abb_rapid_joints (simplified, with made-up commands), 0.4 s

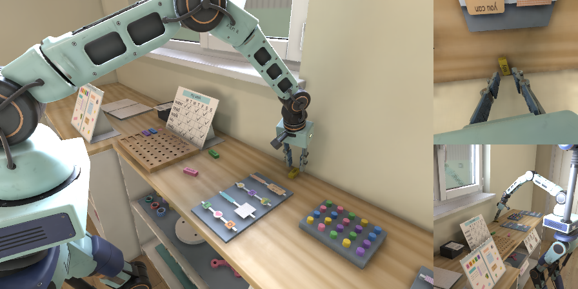R joints -1 62 4 73 15 27 -39, 723 87 810, 32 18 -93, -49 87 1, 35. Torso joints 380. Base. Camera 204 -481 1281, 33 82 -48, 92 -38 -2
MoveAbsJ [-1.2,62.0,3.6,72.9,14.6,26.9,-38.7], v10, fine, tool0;
g_MoveTo 34.8;
Set_torso [379.5];
Set_base [0.0,0.0,0.0];

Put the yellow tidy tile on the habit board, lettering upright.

MoveAbsJ [-1.2,63.8,3.9,72.1,14.5,25.7,-38.9], v40, fine, tool0;
Set_base [-0.1,0.0,0.0];
